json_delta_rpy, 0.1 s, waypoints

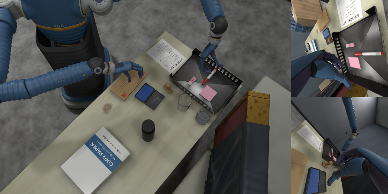R 443 411 166, 19 44 -88, -33 87 37, 51, tips 15 9 144, 23 75 142, 6 75 142, -10 76 137. L 418 852 179, 56 45 -70, -20 89 42, 52, tips 15 -8 144, 23 -75 142, 6 -74 142, -10 -76 137. Camera 1102 430 1486, -38 3 -93, 6 100 0

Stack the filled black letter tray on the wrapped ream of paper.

{"right": {"position": {"x": -18.3, "y": 25.1, "z": -10.3}, "rotation": {"roll": -1.2, "pitch": -4.3, "yaw": 6.1}, "thumb": {"thumb_x": 0.0, "thumb_y": -0.3, "thumb_z": -0.2}, "index": {"index_x": 0.0, "index_y": -0.5, "index_z": 0.2}, "middle": {"middle_x": 0.0, "middle_y": 0.5, "middle_z": 0.2}, "ring": {"ring_x": 0.0, "ring_y": -0.2, "ring_z": 0.0}}, "left": {"position": {"x": -10.1, "y": 14.8, "z": -13.2}, "rotation": {"roll": -6.4, "pitch": -1.9, "yaw": 2.7}, "thumb": {"thumb_x": 0.6, "thumb_y": 0.6, "thumb_z": 0.4}, "index": {"index_x": 0.0, "index_y": -0.1, "index_z": 0.0}, "middle": {"middle_x": 0.0, "middle_y": 0.7, "middle_z": 0.2}, "ring": {"ring_x": 0.0, "ring_y": 0.1, "ring_z": 0.0}}}
